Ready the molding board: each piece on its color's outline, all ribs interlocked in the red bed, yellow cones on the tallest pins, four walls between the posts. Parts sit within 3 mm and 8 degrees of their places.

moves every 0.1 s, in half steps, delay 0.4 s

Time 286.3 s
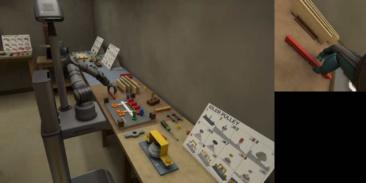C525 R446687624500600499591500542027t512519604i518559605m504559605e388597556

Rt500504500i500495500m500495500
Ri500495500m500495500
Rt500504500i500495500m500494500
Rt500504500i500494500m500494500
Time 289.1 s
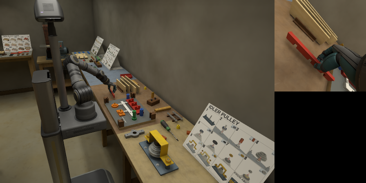C525 R446681624500600499591500542005t513528604i517546605m504546605e388594554

R584466411
R590484405500498500500
R591494399499498498500
R591496396501496497500
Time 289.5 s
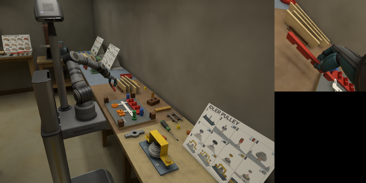C525 R450665621500600500591500542005t513528604i517546605m504546605e392585546

R590496395
R591496396
R591498396500498500500
R591498399500498500500
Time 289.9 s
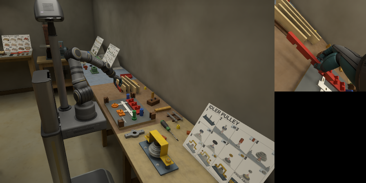C525 R463661607501600500590499543005t513528604i517546605m504546605e400577538

R588498401
R584498406499498498500
R575502415499498498500
R566508426
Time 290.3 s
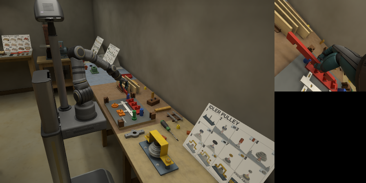C525 R477660591502600500589498545005t513528604i517546605m504546605e408572530

R551514441t500512496
R539518454
R530520465
R524524474
